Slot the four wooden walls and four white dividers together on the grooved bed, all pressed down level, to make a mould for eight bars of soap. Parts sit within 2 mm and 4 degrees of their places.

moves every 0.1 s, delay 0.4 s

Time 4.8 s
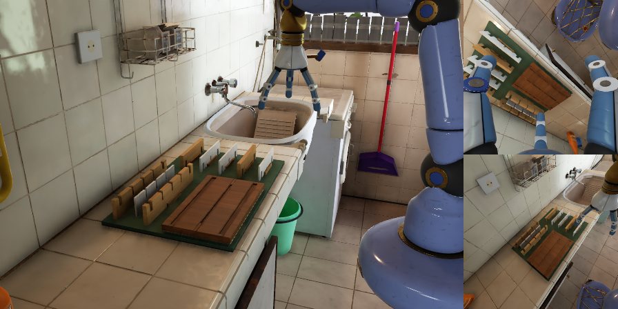C523 R539574526500600500489500401142t500418647i571541647m429541647e602513475

hold
R500500500500514500500t500506500i495497500m505497500
R500500500500535500500t500512500i490494500m510494500
R500500500500548500500t500511500i490494500m510494500
R500500500500552500500t500509499i491495499m509495499
R500499500500554500500t500506500i491495500m509495500
R500499500500554500500t500505500i490495500m510495500
R500500500500553500500t500506500i490494500m510494500
R500500500500553500500t500507500i490494500m510494500
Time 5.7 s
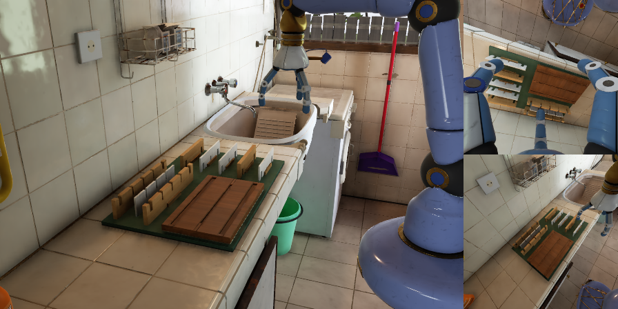C523 R539574526500600500434500425121t500431647i559534647m441534647e602513474

R500500500500540500500t500508500i490494500m510494500
R500500500500519500500t500508500i490494500m510494500
R500500500t500508500i490494500m510494500
Rt500508500i490494500m510494500
Rt500509500i489494500m511494500
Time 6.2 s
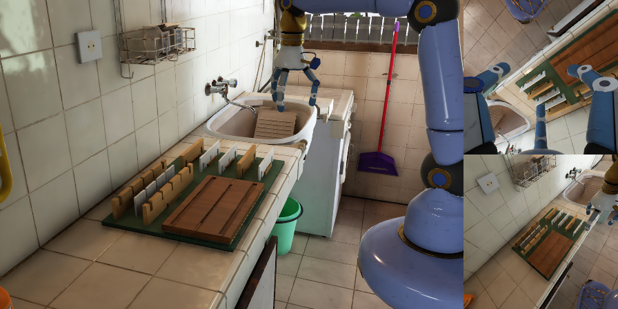C523 R539574526500600500400500507092t500441647i545526647m455526647e601513473

Rt500510500i489494500m511494500
Rt500512500i490494500m510494500 B504497497
Rt500512500i495497500m505497500 B512493491
Rt500512500i496498500m503498500 B521487484
Rt500503499i498499499m502499499 B528482478
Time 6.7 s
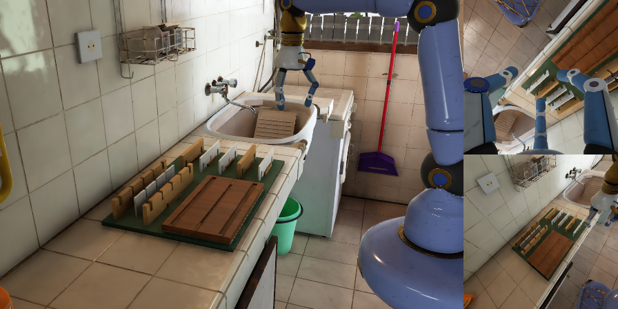C523 R539574526500600500401500511059t500455647i529517647m471517647e601513473

Rt500506498i489494496m511494496 B534478474
Rt500503500i499500500m501500500 B539476470
Ri502501501 B542474468
Rt500503501 B542474468
Rt500504499i496497498m504497498 B541474469
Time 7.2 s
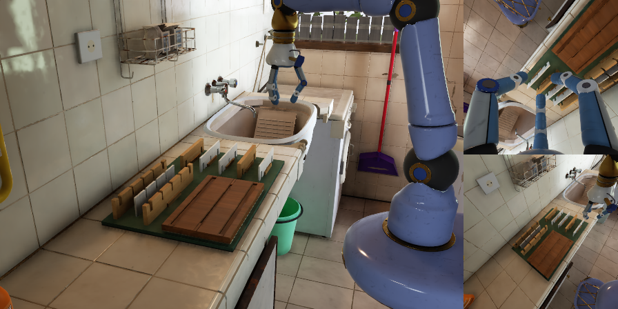C523 R532574540500600500401500517038t500468646i521512646m478512646e592513484

Rt500502500i501500500m499500500 B538476471
B533479475
Ri503502501 B526484480
B519488486
B510494492
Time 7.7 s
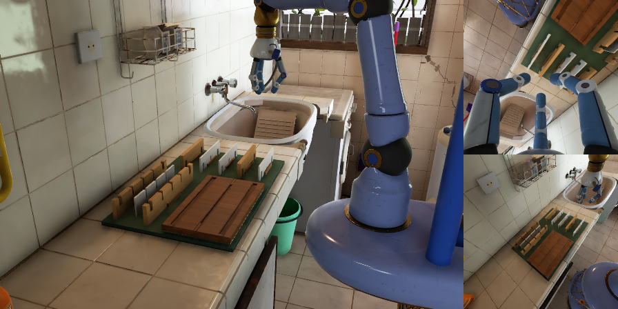C523 R523574568500600500404500528032t500474646i520511645m480511645e576513505

hold
hold
hold
hold
hold
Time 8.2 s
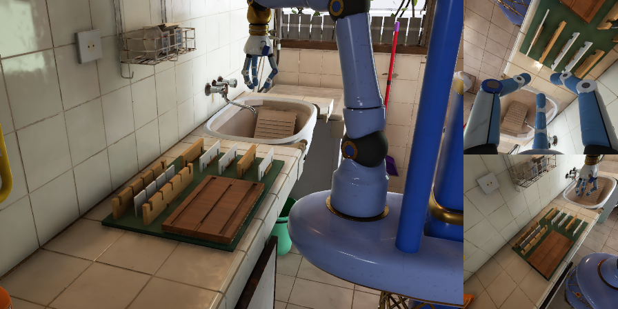C523 R520574579500600500405500532036t500473646i523513646m477513646e570513513

R499500498
R493505493
R486511485
R477516476
R470520469
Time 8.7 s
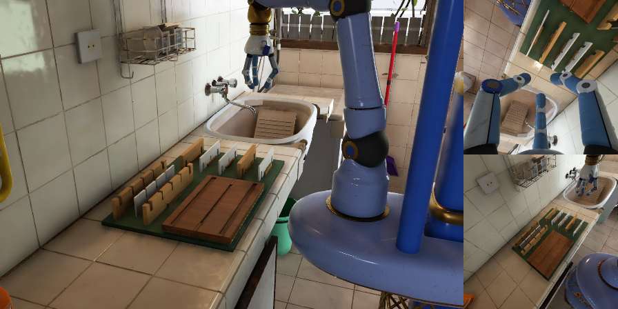C523 R520574578500600500405500532036t500473646i523513646m477513646e570513513

R467522466
R468523466
R468523466
R467523466
R467523466
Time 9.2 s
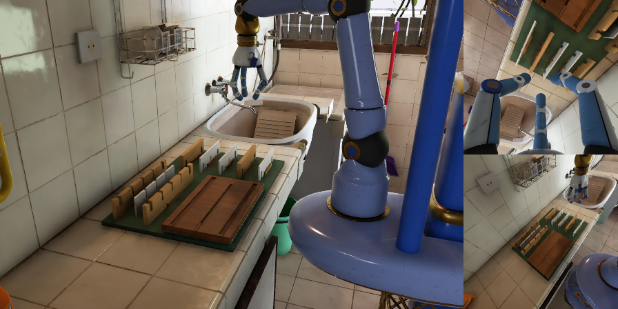C523 R508583565500600501405500532036t500473646i523513646m477513646e568513510

R468523466
R468522466
R468522466
R467523467
R467523467
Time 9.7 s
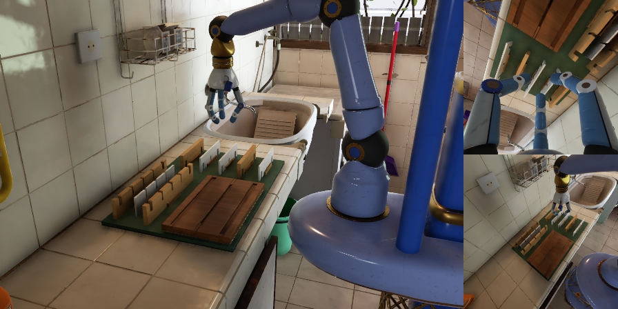C523 R490596547501600500405500532036t500473646i523513646m477513646e561514510

R467523466
R468523466
R467522466
R468522467
R472522470
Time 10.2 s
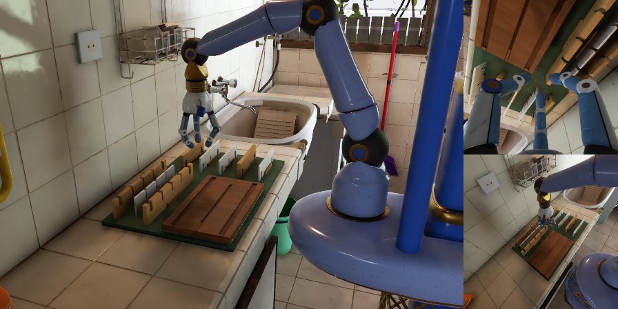C523 R473608528501600500405501533036t500473646i523513646m477513646e548519511

R477521476
R485515485
R492509493
R498504498
hold
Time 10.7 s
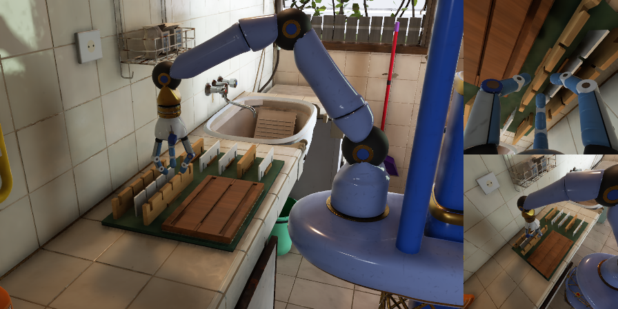C523 R458620512501600500405501533036t500473646i523513646m477513646e533528509

hold
hold
hold
hold
R500499501
hold
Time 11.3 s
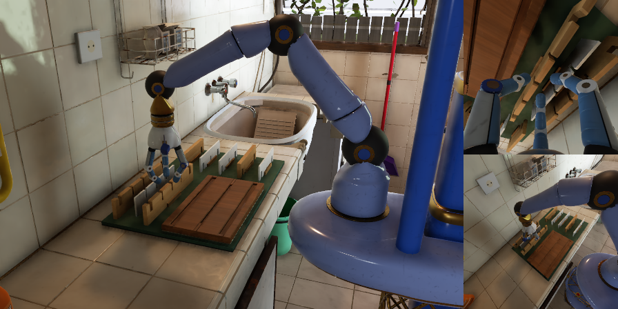C523 R456622510500600500405500532036t500473646i523513646m477513646e531529508

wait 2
R498509500t500505500i496498500m504498500
R497517501
R497520501t500505500i496498500m504498500
R500517500t500505500i496498500m504498500
R501511499t500505500i496498500m504498500
Rt500505500i496498500m504498500
Rt500505500i496497500m504497500
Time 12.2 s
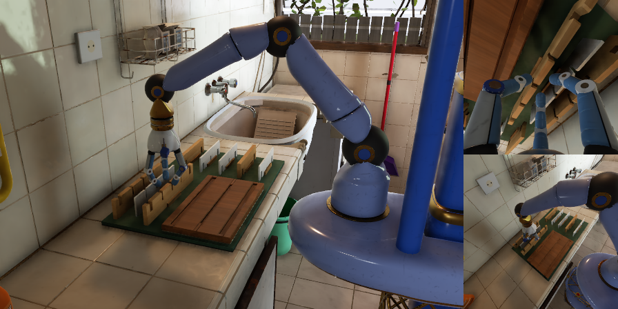C523 R455627511500600500405500532029t500478647i520512646m480511646e529531509

Rt500503500i496497500m504497500
Rt500499500i500499500m504497500
Rm505497500
Rt500500499m505496499
Rm505496499
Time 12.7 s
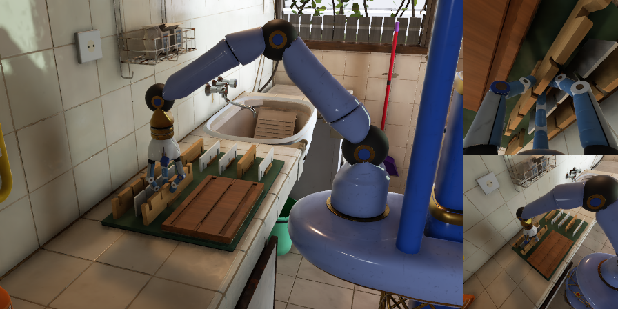C523 R455631510500600500405500532018t500483647i515509647m485509647e528532509

Rm503497499
Rt500512495i487493493m512492492
Rt500521489i476487484m523486483
Rt500519491i481489488m519487486
Rt500519490i488490492
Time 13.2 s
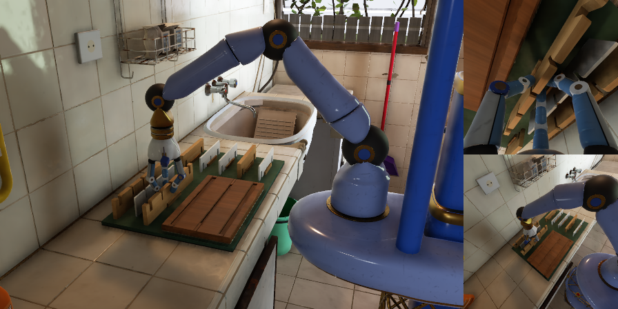C523 R455631510500600500405500532016t500481647i515508647m490506647e528532509

Rt500521489i484489489m516486487
R500498500t500521488i483488487m516485486
R500492500t500522488
R500484500t500522487i482488486m517484485
R502478500t500523487m517483484
R506477498t500523486i481487485
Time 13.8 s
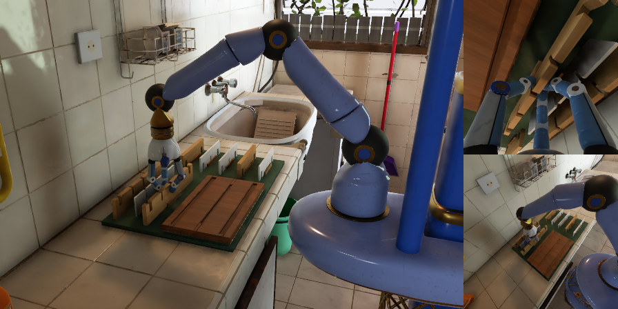C523 R455631510500600500405500532005t500483646i507506643m496506645e528532509

R517484494t500524486m518482483
R530492490t500526484i478485482m521481480
R541497486t500527483i477484480m522480478
R548499484500500499500
R551499483m522479478
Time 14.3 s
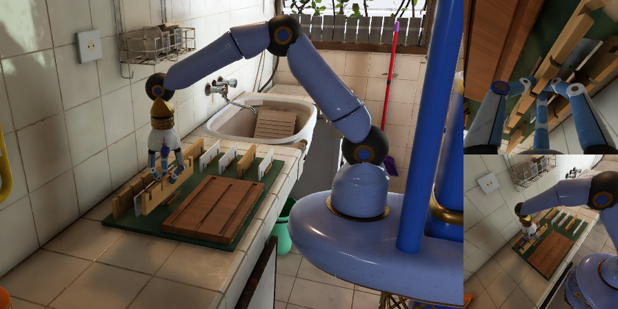C523 R457622510500600500405500532005t500484646i506506643m495505645e534527508

R552499483t501527483
R551500483
R549501483
R542504486
R534506489t501527483i478485480m521479479
